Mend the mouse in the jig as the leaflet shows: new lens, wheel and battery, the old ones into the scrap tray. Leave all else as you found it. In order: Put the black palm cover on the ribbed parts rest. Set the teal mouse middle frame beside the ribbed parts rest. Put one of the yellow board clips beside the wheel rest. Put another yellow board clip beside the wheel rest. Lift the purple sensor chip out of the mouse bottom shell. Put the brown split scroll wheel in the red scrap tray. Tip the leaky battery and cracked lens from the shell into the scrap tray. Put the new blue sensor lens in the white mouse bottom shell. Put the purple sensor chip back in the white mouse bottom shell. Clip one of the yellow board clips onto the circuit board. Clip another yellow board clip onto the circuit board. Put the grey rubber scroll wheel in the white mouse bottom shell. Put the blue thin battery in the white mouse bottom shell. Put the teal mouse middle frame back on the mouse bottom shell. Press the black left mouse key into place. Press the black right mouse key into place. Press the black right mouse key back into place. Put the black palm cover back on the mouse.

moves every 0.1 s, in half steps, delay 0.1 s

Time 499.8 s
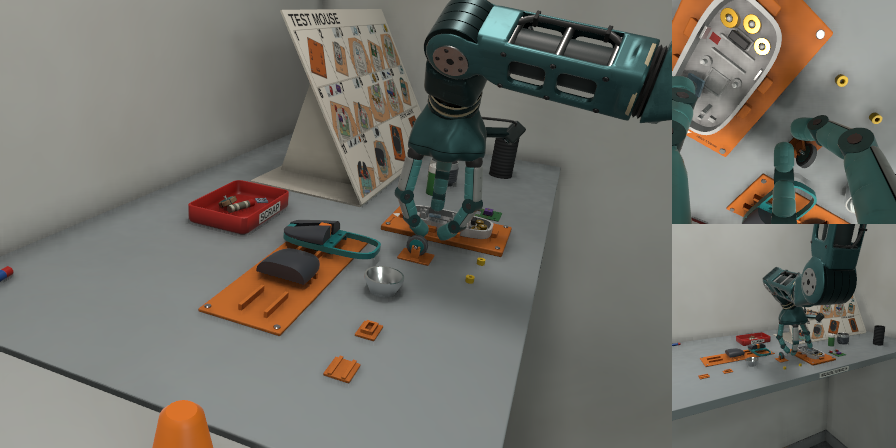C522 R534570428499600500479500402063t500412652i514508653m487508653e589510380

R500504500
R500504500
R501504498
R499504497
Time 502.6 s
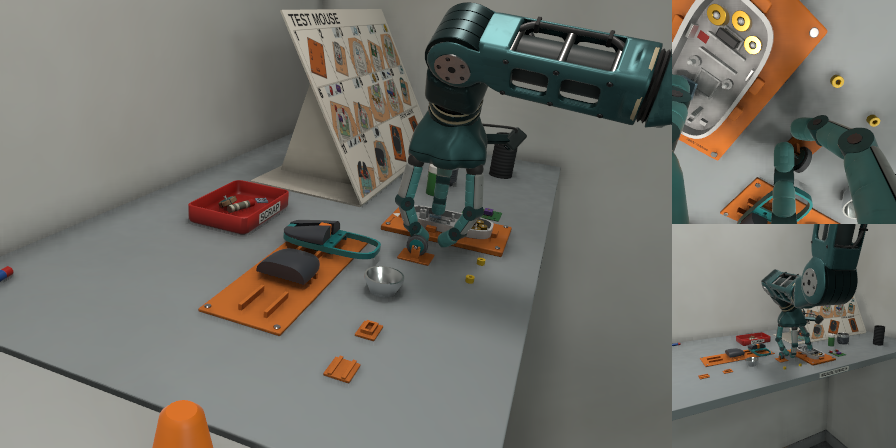C522 R534572426499600500479500402065t500409651i514508653m487508653e590510379

Rt500501500
Rt500499499
Rt500496498
Rt500495498
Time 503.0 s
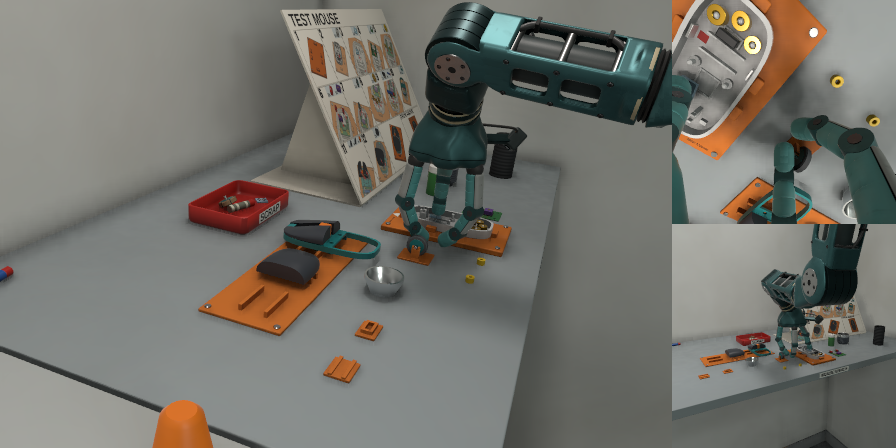C522 R534572426499600500479500402065t500409650i514508653m487508653e590510379

Rt500499500
R500500500t500504502
Rt500506503
hold
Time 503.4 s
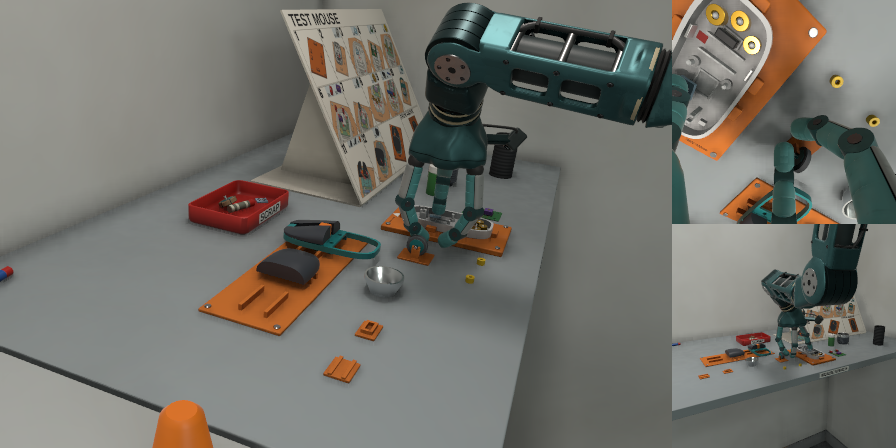C522 R534572426499600500479500402065t500408650i514508653m487508653e590510379

Rt500502501
Rt500499500
Rt500497499
Rt500496498
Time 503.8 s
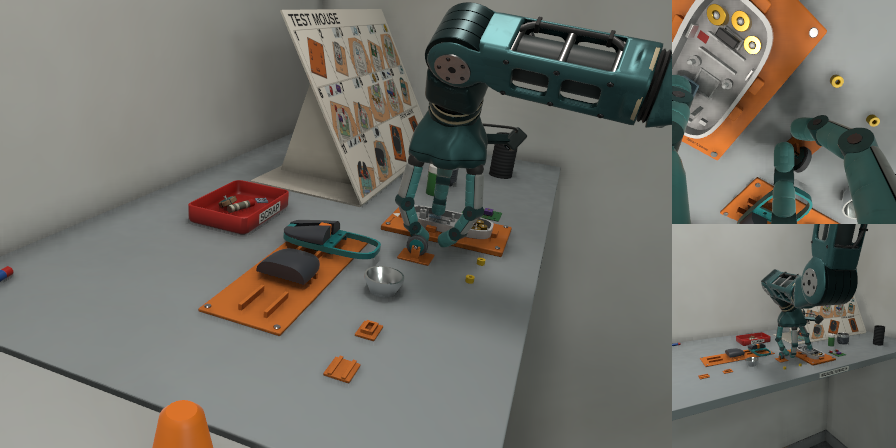C522 R534572426499600500479500402065t500408651i514508653m487508653e590510379

Rt500497498
Rt500503501
R501500498t500505502
Rt500505502
